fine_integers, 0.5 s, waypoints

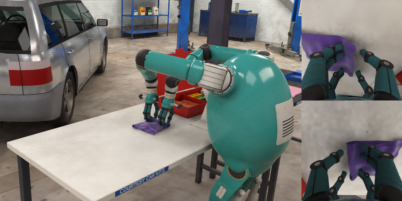R 390 85 25, 9 3 -100, -14 99 2, 40, tips 0 -29 145, 12 28 147, -12 28 147. L 480 95 25, -10 1 -99, 13 -99 -2, 40, tips 0 29 145, 12 -28 147, -12 -28 147. Base. Camera -744 1465 717, 64 -71 -30, -73 -68 4
39034,8500,2535,-2064,30408,330,3973,0,-2867,14549,1151,2831,14710,-1152,2800,14678,48042,9517,2535,-31155,-2052,1572,3964,0,2874,14528,1151,-2804,14664,-1151,-2796,14651,0,0,0

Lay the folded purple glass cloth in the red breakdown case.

39034,8501,1535,-2059,30408,351,3722,0,-2568,14549,1152,2602,14675,-1152,2489,14672,48043,9517,1535,-31160,-2039,1567,3858,0,2629,14526,1152,-2597,14635,-1151,-2592,14621,-1,-11,0
